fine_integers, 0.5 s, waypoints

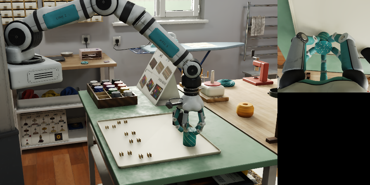R 548 -441 872, 0 0 -100, 91 42 0, 47, tips 0 -32 146, 30 -10 146, 19 26 146, -19 25 146, -30 -10 146. Base. Camera -346 -1328 1396, 56 78 -28, 81 -59 -1
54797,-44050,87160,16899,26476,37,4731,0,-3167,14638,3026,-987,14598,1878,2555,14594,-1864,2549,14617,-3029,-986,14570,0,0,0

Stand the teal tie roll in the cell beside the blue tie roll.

54797,-44050,91160,16901,26476,37,3231,0,-2049,14193,1665,-495,14019,998,1295,14009,-909,1237,13996,-1756,-590,14021,13,31,1
